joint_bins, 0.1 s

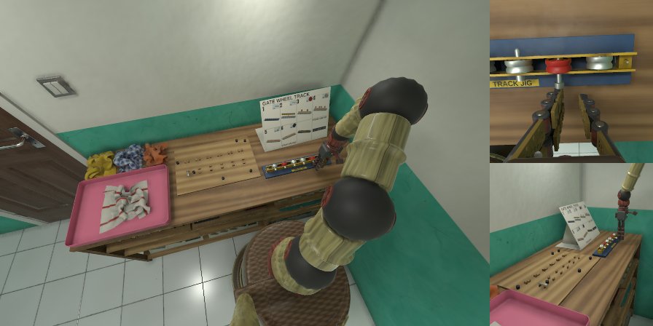R joints 41 21 40 88 0 31 -41, 443 -356 53, -1 1 -100, 0 -100 -1, 23. Torso joints 255. Base. Camera 42 170 932, 50 -13 -85, -25 -97 0

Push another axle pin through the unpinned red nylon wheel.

128 128 128 128 128 128 128 45 128 128 128 128
